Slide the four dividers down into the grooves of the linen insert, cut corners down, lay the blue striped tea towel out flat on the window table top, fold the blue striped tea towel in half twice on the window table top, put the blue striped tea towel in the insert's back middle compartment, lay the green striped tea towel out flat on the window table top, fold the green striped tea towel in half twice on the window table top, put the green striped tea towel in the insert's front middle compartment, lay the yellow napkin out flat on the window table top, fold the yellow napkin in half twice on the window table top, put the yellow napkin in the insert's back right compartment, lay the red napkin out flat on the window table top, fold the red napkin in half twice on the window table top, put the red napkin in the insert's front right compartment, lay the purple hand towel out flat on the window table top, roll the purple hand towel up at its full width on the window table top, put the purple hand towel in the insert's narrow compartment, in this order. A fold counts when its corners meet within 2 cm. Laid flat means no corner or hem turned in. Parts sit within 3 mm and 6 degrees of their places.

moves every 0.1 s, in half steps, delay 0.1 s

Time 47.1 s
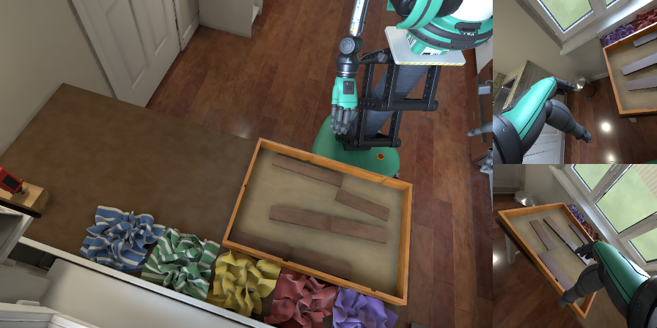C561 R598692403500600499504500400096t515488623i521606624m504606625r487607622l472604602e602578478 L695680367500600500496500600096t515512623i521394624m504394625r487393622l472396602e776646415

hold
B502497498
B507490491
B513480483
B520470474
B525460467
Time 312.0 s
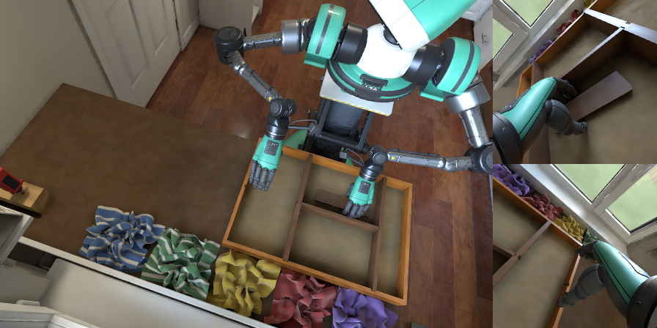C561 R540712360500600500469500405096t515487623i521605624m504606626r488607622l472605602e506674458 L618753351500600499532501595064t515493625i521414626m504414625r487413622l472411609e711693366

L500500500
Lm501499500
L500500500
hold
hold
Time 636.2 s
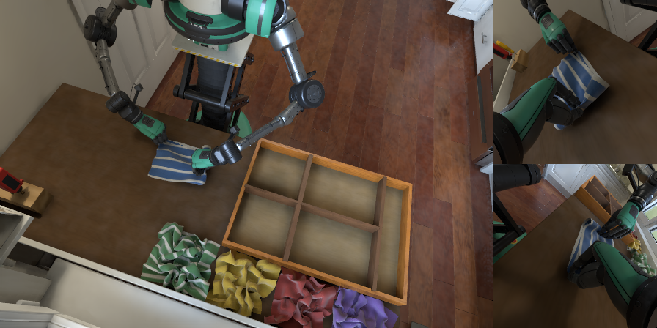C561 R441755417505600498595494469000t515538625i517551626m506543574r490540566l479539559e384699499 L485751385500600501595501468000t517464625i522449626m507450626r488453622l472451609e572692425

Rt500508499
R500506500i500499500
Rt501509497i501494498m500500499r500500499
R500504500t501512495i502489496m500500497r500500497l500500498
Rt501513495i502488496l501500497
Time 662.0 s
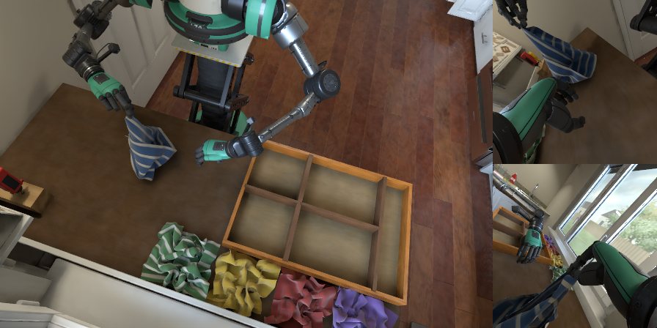C561 R432685394541578453555438444000t513547623i522545624m506558625r490543556l478542551e378693504 L492733384483598503596517476040t515481624i521426626m504425625r487425621l472423609e584686429

R489426472482524484500
R491424474482522484500
R491420474482522484500
R491418474479522486500
R493418475479520488500
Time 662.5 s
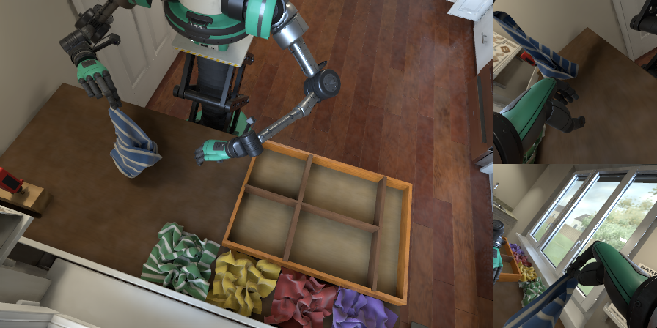C561 R430664386539563434534423446000t513547623i522545624m506557625r490543556l478542551e379695500 L492733384483599503596517476040t515481624i521426626m504425625r487425621l472423609e584686429

R494416477478520490500
R493414479477520492500m499485493
R493412479476520491500
R495412482476520491500
R497410482477520492500
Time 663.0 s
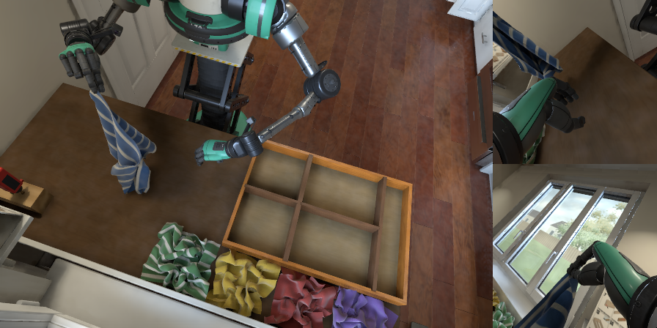C561 R427641380531545416518411459000t513547623i522545624m507557625r490543556l478542551e385698489 L492733384483599503596517476040t515481624i521426626m504425625r487425621l472423609e584686429

R497412482477518492500e553512430
R496424484479516492500
R498440487483514493500
R498456491489510495500
R497470495491508495500
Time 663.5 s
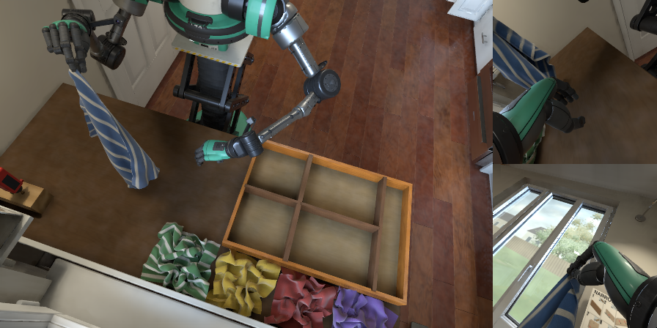C561 R426621375521528406507404473000t513547623i522545624m507557625r490543556l478542551e396700473 L492733384483599503596517476040t515481624i521426626m504425625r487425621l472423609e584686429

R499482498
R500494500
hold
hold
hold
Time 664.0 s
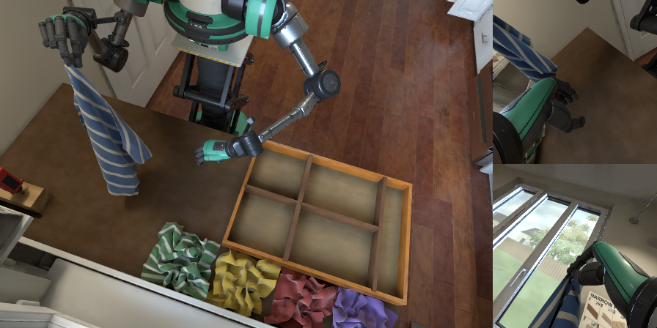C561 R426618374519525405505403475000t513547623i522545624m507557625r490543556l478542551e400700470 L492733384483598503596517476040t515481624i521426626m504425625r487425621l472423609e584686429

hold
hold
hold
hold
hold
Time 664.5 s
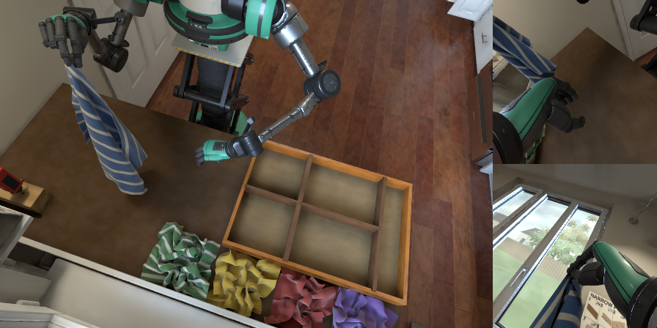C561 R426618375519525405505403475000t513547623i522545624m507557625r490543556l478542551e400701470 L492733384483598503596517476040t515481624i521426626m504425625r487425621l472423609e584686429

hold
hold
hold
hold
hold
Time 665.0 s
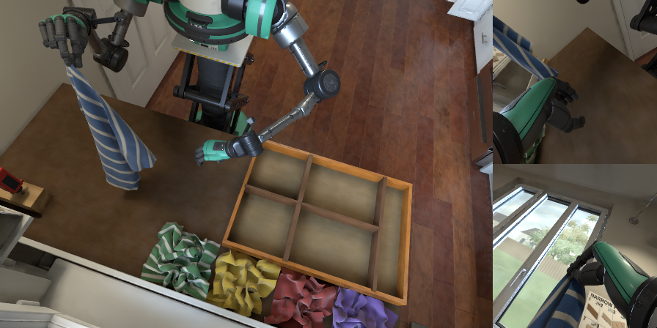C561 R426618374519525405505403475000t513547623i522545624m507557625r490543556l478542551e400701470 L492733384483598503596517476040t515481624i521426626m504425625r487425621l472423609e584686429

hold
hold
hold
hold
hold
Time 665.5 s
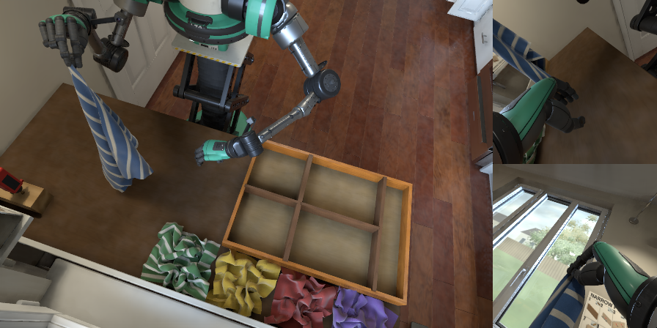C561 R426618375519525405505403475000t513547623i522545624m507557625r490543556l478542551e400701470 L492733384483598503596517476040t515481624i521426626m504425625r487425621l472423609e584686429

hold
hold
hold
hold
hold
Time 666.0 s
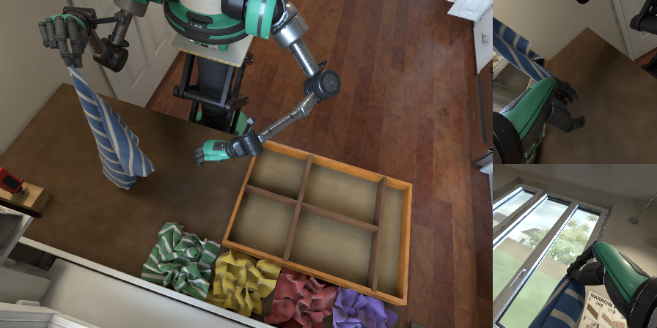C561 R426618375519525405505403475000t513547623i522545624m507557625r490543556l478542551e400701470 L492733384483598503596517476040t515481624i521426626m504425625r487425621l472423609e584686429

hold
hold
hold
hold
hold
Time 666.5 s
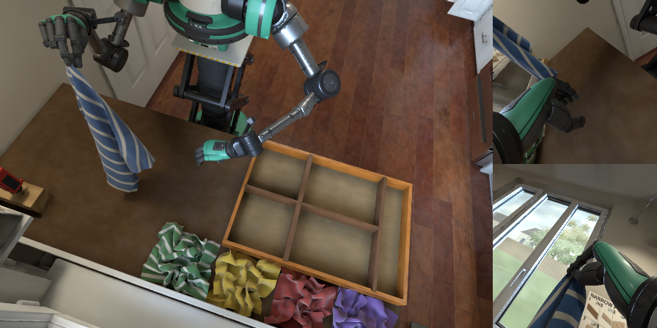C561 R426618375519525405505403475000t513547623i522545624m507557625r490543556l478542551e400701470 L492733384483598503596517476040t515481624i521426626m504425625r487425621l472423609e584686429

hold
hold
hold
hold
hold
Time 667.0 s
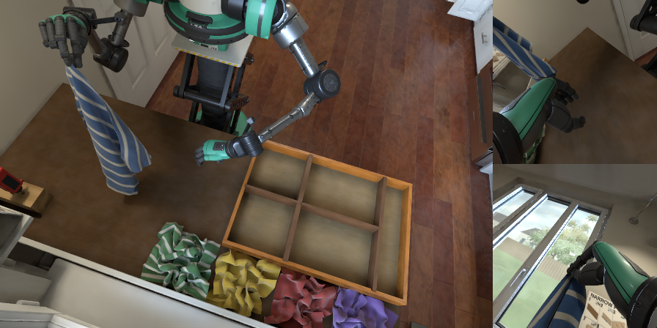C561 R426618375519525405505403475000t513547623i522545624m507557625r490543556l478542551e400701470 L492733384483598503596517476040t515481624i521426626m504425625r487425621l472423609e584686429

hold
hold
hold
hold
hold
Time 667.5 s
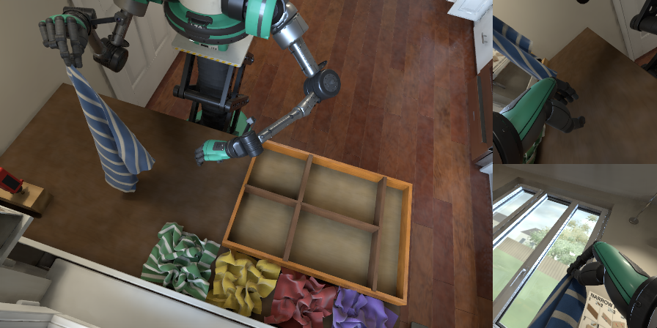C561 R426618375519525405505403475000t513547623i522545624m507557625r490543556l478542551e400701470 L492733384483598503596517476040t515481624i521426626m504425625r487425621l472423609e584686429

hold
hold
hold
hold
hold
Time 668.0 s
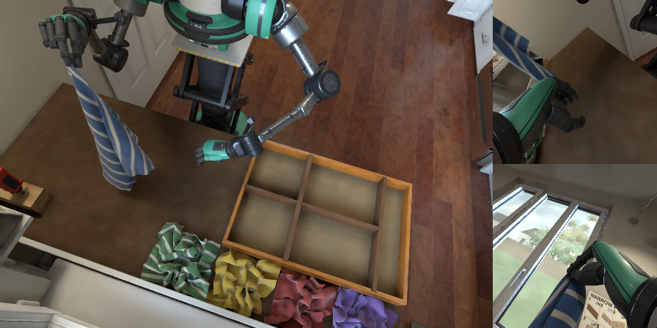C561 R426618375519525405505403475000t513547623i522545624m507557625r490543556l478542551e400701470 L492733384483598503596517476040t515481624i521426626m504425625r487425621l472423609e584686429

hold
hold
hold
hold
hold
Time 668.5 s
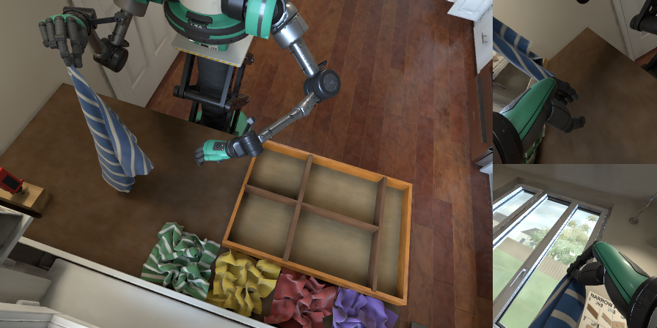C561 R426618375519525405505403475000t513547623i522545624m507557625r490543556l478542551e400701470 L492733384483598503596517476040t515481624i521426626m504425625r487425621l472423609e584686429

hold
hold
hold
hold
hold
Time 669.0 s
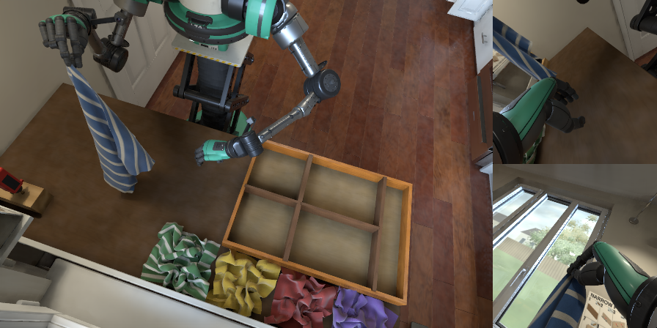C561 R426618375519525405505403475000t513547623i522545624m507557625r490543556l478542551e400701470 L492733384483598503596517476040t515481624i521426626m504425625r487425621l472423609e584686429

hold
hold
hold
hold
hold
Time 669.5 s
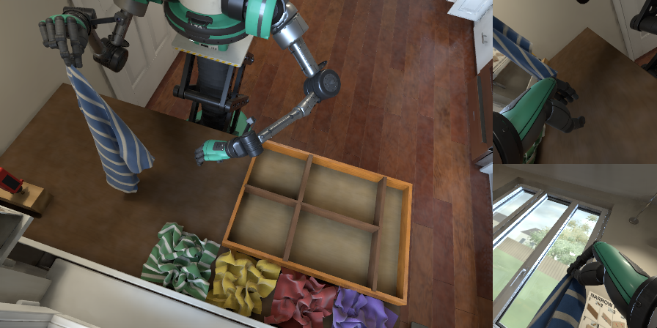C561 R426618375519525405505403475000t513547623i522545624m507557625r490543556l478542551e400701470 L492733384483598503596517476040t515481624i521426626m504425625r487425621l472423609e584686429

hold
hold
hold
hold
hold
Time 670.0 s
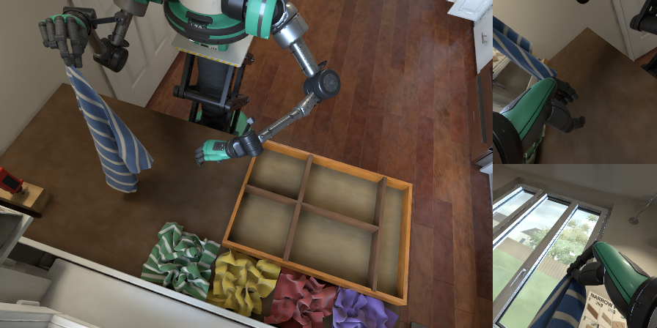C561 R426618375519525405505403475000t513547623i522545624m507557625r490543556l478542551e400701470 L492733384483598503596517476040t515481624i521426626m504425625r487425621l472423609e584686429

hold
hold
hold
hold
hold
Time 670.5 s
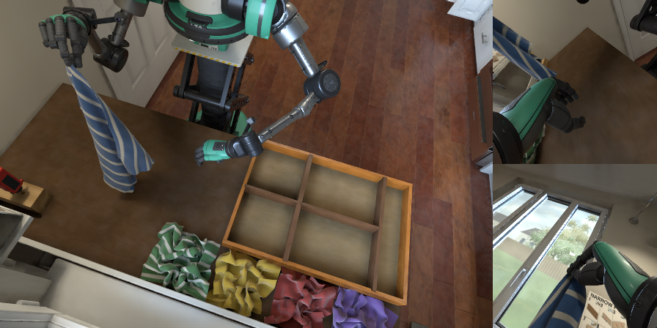C561 R426618375519525405505403475000t513547623i522545624m507557625r490543556l478542551e400701470 L492733384483598503596517476040t515481624i521426626m504425625r487425621l472423609e584686429

hold
hold
hold
hold
hold
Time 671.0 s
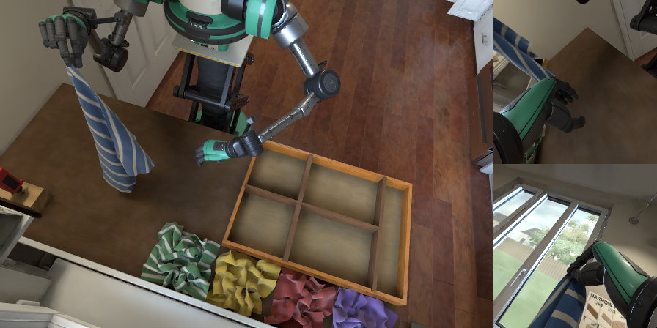C561 R426618375519525405505403475000t513547623i522545624m507557625r490543556l478542551e400701470 L492733384483598503596517476040t515481624i521426626m504425625r487425621l472423609e584686429

hold
hold
hold
hold
hold
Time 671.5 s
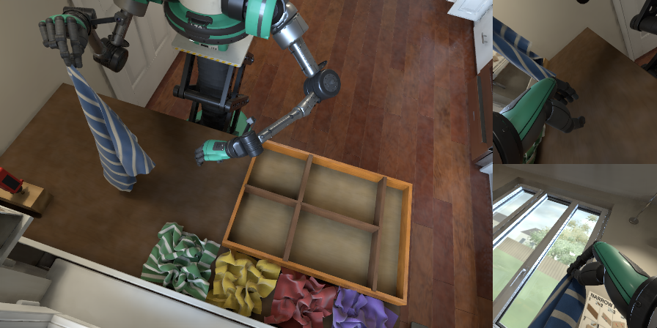C561 R426618375519525405505403475000t513547623i522545624m507557625r490543556l478542551e400701470 L492733384483598503596517476040t515481624i521426626m504425625r487425621l472423609e584686429

hold
hold
hold
hold
hold
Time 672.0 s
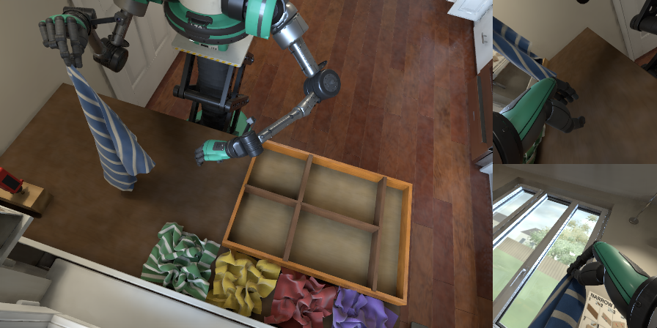C561 R426618375519525405505403475000t513547623i522545624m507557625r490543556l478542551e400701470 L492733384483598503596517476040t515481624i521426626m504425625r487425621l472423609e584686429

hold
hold
hold
hold
hold
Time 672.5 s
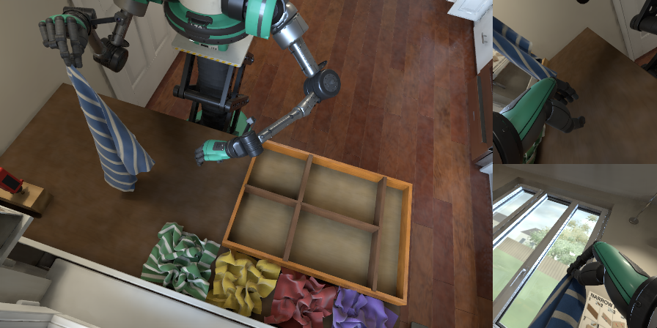C561 R426618375519525405505403475000t513547623i522545624m507557625r490543556l478542551e400701470 L492733384483598503596517476040t515481624i521426626m504425625r487425621l472423609e584686429

hold
hold
hold
hold
hold
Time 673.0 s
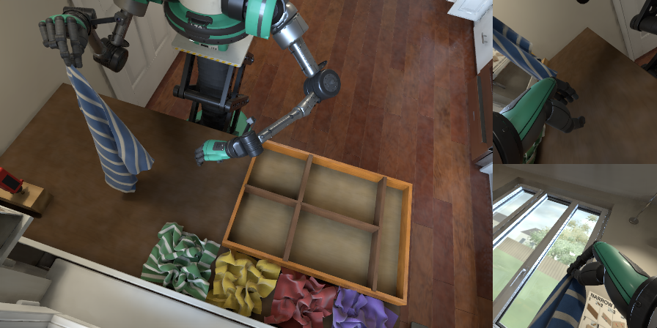C561 R426618375519525405505403475000t513547623i522545624m507557625r490543556l478542551e400701470 L492733384483598503596517476040t515481624i521426626m504425625r487425621l472423609e584686429

hold
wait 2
R500498500499498502500 L498498499504496501500t500502500i500498500m500499500r500498500l500499500
R499498502499496502500 L495496496508492502500t500507500i500493500m500493500r500493500l500493500
R499496502500492500500 L491492493512490501500t500512500i500488500m500489500r500489500l500489500
R500496500500490500500 L490490491514486502500r500491500
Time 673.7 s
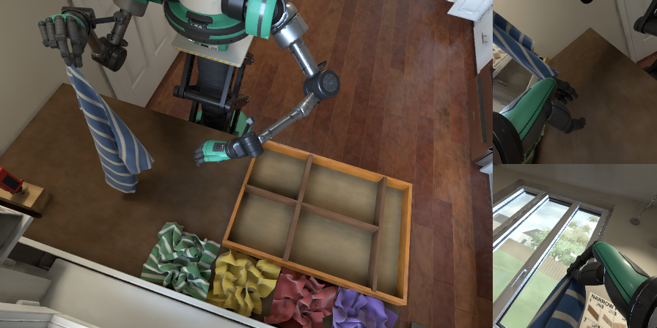C561 R426618375521525405506403476000t513547623i522545624m507557625r490543556l478542551e398700470 L491732383482598506596519480049t515485625i521421626m504421625r487420622l472418609e584686429

R500494500500488500500 L488488490518484503500
R499494502500486500500 L489486488522482504500
R499494504500486500500 L487486488522480504500
R499496502500486500500 L487488488522478504500
R499496502500486500500 L487488488522480504500
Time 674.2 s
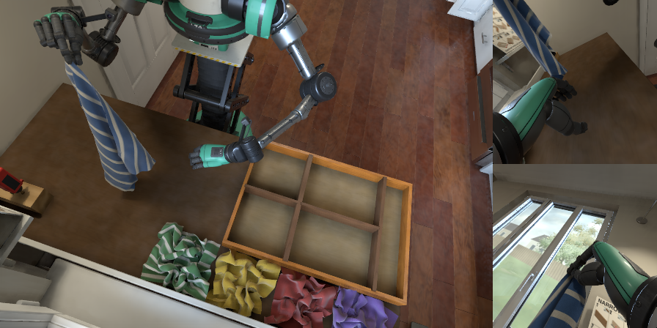C561 R426617375531525409509403476000t513547623i522545624m507557625r490543556l478542551e391696472 L488729381477595520597523499064t515493624i521414626m504414625r487414621l472412609e581687427

R499494502500486500500 L487486488522480504500
R500494500500486500500 L487486488522480504500
R499492502500486500500 L487486488522480504500
R499492502500486500500 L485486487520480504500
R499494502500486500500 L485486487520480504500
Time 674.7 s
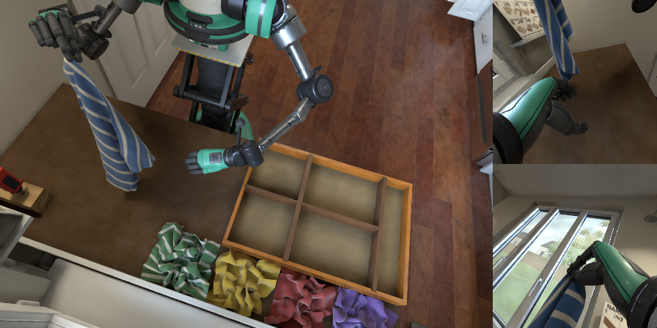C561 R427616376543525413512403477000t513547623i522545624m507557625r490543556l478542551e384691474 L484725378469589534594525522064t515493624i521414626m504414625r487414621l472412609e579689426

R499494502500486500500 L487488488522480504500
R499494502500486500500 L489488488522480504500
R499494502500486500500 L489490488522480504500
R499494502500486500500e495492495 L487490488522480504500
R499494502500486500500 L486490490521480506500
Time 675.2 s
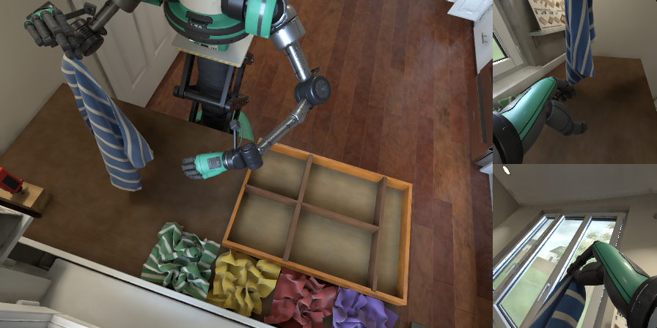C561 R427614376553526419514403479000t513547623i522545624m507558625r490543556l478542551e381687475 L480722375459580544588521543064t515493624i521414626m504414625r487414621l472412609e577690426

R500494500500486500500 L488488492521480508500e503500503
R499494502500486500500 L488488492518480509500
R499494502500484500500 L488488490518480509500
R499496504500484500500 L486488490518478511500
R498496501500484500500 L486488490517478513500
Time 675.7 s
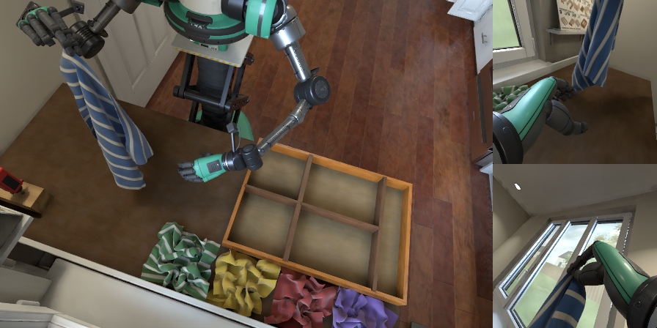C561 R427613377563526427517403481000t513547623i522545624m507558625r490543556l478542551e382686471 L477719373445568549577518561064t515493624i521414626m504414625r487414621l472412609e577690426

R498496501500484500500 L486488492517480513500
R499496502500484500500 L486488492517480513500
R499496502500484500500 L486488492517480513500
R499496502500484500500 L486490492517478513500
R499496502500484500500 L486488492517478513500
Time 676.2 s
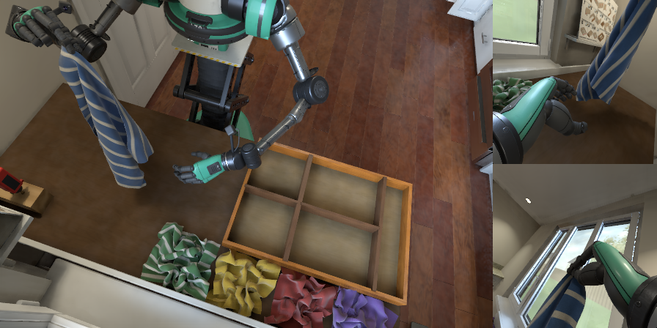C561 R427612378573525437519403484000t513547623i522545624m507558625r490543556l478542551e385686466 L472715370429553546562516577064t515493624i521414626m504414625r487414621l472412609e577693429

R499496502500484500500 L485490494518480511500
R499496502500484500500 L485490494517480513500
R499496502500486500500 L487490494517480513500
R500498500500486500500i496487493 L488490492517478513500
R500498500500484500500 L486490492518480511500
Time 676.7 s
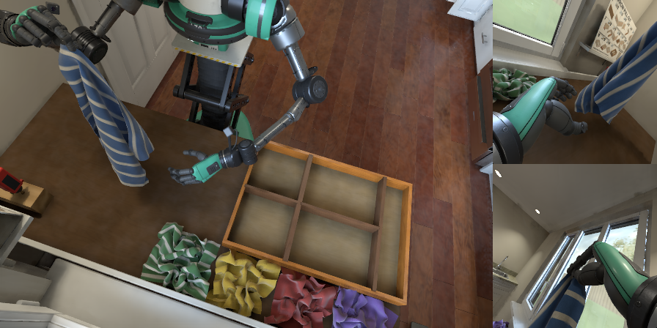C561 R427612378581525447521403486000t513547623i522545624m507558625r490543556l478542551e388684461 L468712368416538539545509589064t515493624i521414626m504414625r487414621l472412609e577695432

R500496500500486500500 L485492494516482511500
R499496502500488500500 L489492495512484510500
R501498502500492500500 L492494498509488507500
R500498500500494500500 L496496499505494504500
L498496499503496503500
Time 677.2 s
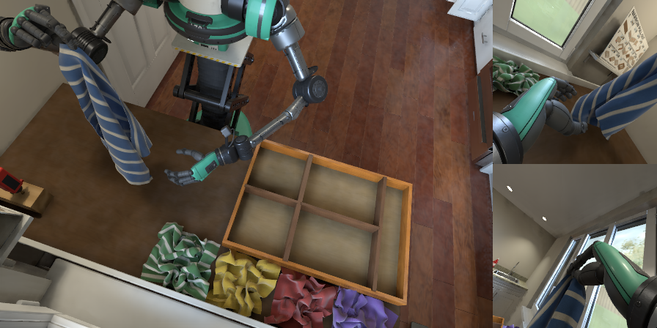C561 R428611379586525456523403489000t513548623i522544623m507558625r490543556l478542551e389681458 L465710366409527531532501595064t515493624i521414626m504414625r487414621l472412609e577696434

hold
L500500500500500500500
L500500500
hold
hold
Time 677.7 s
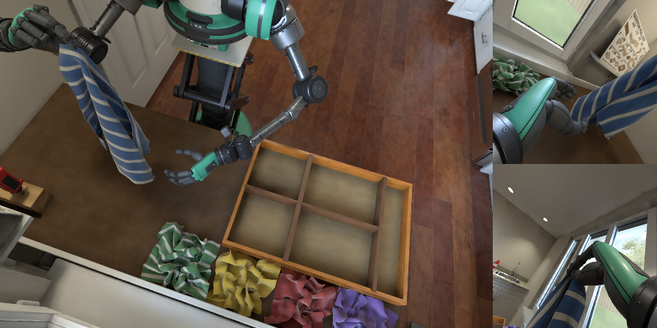C561 R428611379587525457523403489000t513548623i522544623m507558625r490543556l478542551e389681457 L465710366408526530531501595064t515493624i521414626m504414625r487414621l472412609e577696434

hold
hold
hold
hold
hold
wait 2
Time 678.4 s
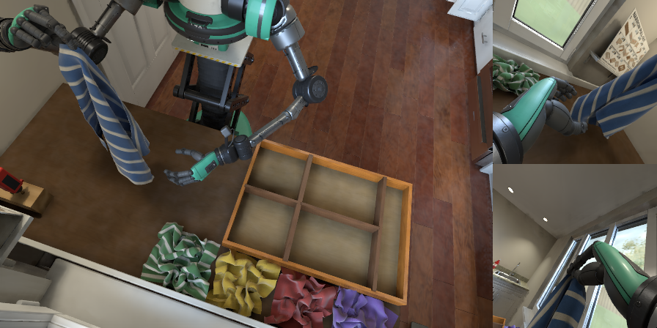C561 R428611379587525457523403489000t513548623i522544623m507558625r490543556l478542551e389681457 L465710366408526530531501595064t515493624i521414626m504414625r487414621l472412609e577696434

hold
hold
hold
hold
hold
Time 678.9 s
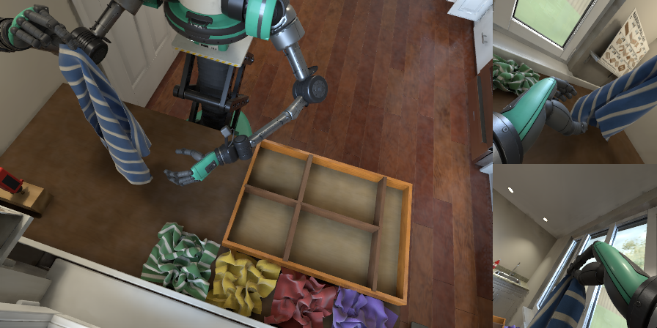C561 R428611379587525457523403489000t513548623i522544623m507558625r490543556l478542551e389681457 L465710366408526530531501595064t515493624i521414626m504414625r487414621l472412609e577696434

hold
hold
hold
hold
hold
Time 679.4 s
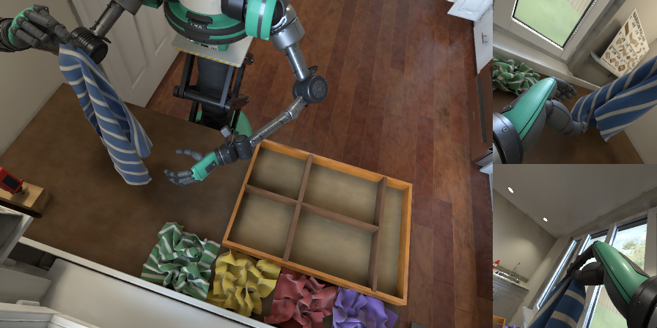C561 R428611379587525457523403489000t513548623i522544623m507558625r490543556l478542551e389681457 L465710366408526530531501595064t515493624i521414626m504414625r487414621l472412609e577696434

hold
hold
L494500500500504500500t500497500i500502500m500503500r500503500l500503500
L487500501500508500500t500494500i500507500m500505500r500505500l500506500
L479500502500514500500i500504500r500505500
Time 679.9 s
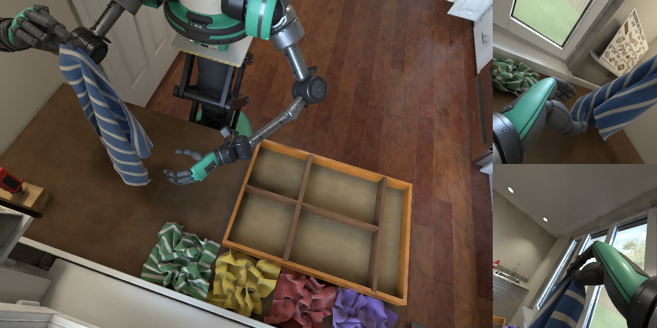C561 R428611379587525457523403489000t513548623i522544623m507558625r490543556l478542551e389681457 L464710366409526532533501594061t515491624i521415626m504416625r487415621l472414609e577696433

L472502503500518500500t500495500i500504500m500505500r500505500l500505500
L468502501500522500500t500496500i500504500m500504500r500504500
L465502500500524500500t500498500i500502500m499500500
L463502500500526500500t501489499i500506499m500503500
L460502501500526500500t500498500i500502500m500501500
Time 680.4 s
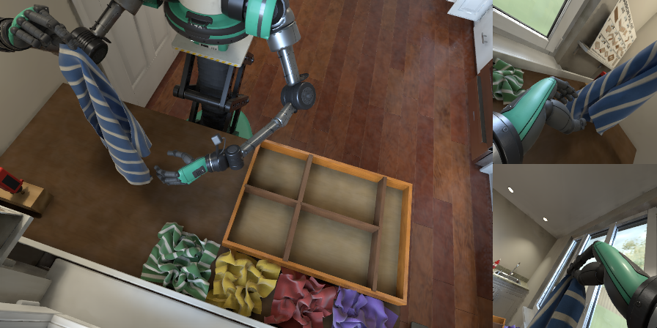C561 R428611379587525457523403489000t513548623i522544623m507558625r490543556l478542551e389681457 L456710367416525548550501587048t515485624i521422626m504421625r487422622l472420609e567699429

L460502501498524499500t500491499i500506500m500504500
L460500501499524498500t499504500i501498500m500500501
L463502504501520498500m500499500e456486471
L466502511500514500500i500497500m500499500
R501500502 L470504518500508500500
